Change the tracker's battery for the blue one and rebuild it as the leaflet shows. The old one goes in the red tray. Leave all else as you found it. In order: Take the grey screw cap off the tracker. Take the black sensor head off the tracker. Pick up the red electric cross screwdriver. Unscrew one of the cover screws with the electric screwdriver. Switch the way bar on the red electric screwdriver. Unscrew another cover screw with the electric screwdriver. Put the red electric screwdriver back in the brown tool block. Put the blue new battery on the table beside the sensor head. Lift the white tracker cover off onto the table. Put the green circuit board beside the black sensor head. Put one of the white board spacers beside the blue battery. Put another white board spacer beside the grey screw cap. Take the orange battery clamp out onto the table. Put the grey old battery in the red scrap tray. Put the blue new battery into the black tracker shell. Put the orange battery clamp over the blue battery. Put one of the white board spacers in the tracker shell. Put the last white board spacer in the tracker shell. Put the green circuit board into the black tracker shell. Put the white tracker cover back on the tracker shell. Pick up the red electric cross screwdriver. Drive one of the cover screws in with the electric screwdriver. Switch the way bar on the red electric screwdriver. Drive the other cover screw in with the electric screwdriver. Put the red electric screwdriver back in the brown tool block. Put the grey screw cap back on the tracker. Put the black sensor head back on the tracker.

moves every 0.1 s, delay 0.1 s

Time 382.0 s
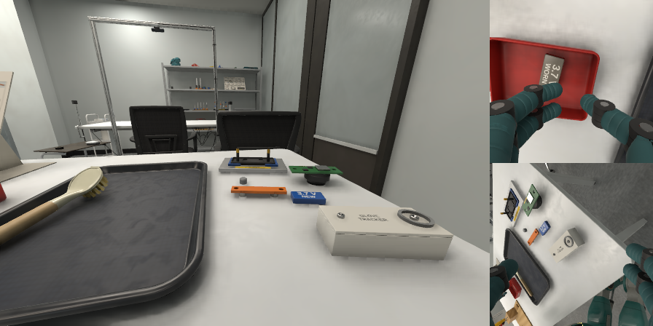C517 R587489283453577544556564447109t500436645i512563646m488562647e624447183 L376517319500600500595500530018t500518645i512483647m488482646e367430251 E522517

L542496505499490500500
L542499504500490499500
L543501503500489499500
L543501502500489499500
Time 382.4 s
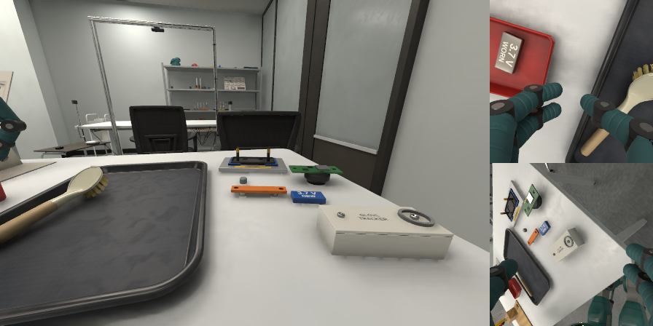C517 R587489283453577544556564447109t500436645i512563646m488562647e624447183 L395515321500600500590500544018t500518645i512483647m488482646e368430258 E522517

L542501502500490500500e500507523
L543501503500490500500
L543501504500489499500
L543502503500489499500
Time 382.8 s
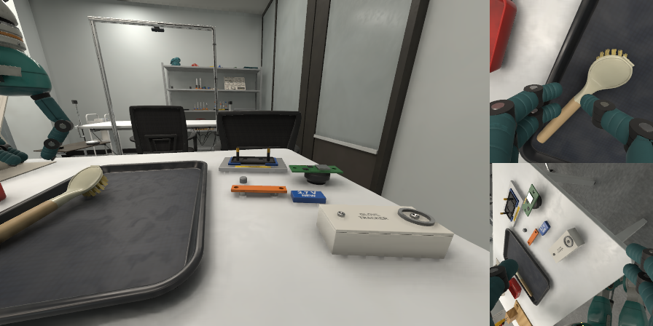C517 R587488283453577544556564447109t500436645i512563646m488562647e624447183 L414515322500600500582500558018t500518645i512483647m488482646e369433270 E522517

L543501504500490500500t500502500i500499500m500499500
L542501504500490500500
L542501504500489500500t500503500i500497500m500498500
L542501503500489499500i500498500
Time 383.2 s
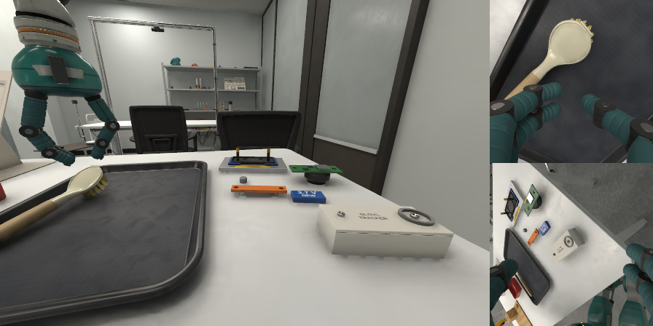C517 R587488283453577544556564447109t500436645i512563646m488562647e624447183 L432516323500600500572500570021t500520645i512482647m488482646e372440287 E522517

L542501503500489499500t500502500i500497500m500498500
L541501503500490500500m500498500
L541501503500490500500t500502500i500498500m500497500e525520539
L541501503500489500500m500498500
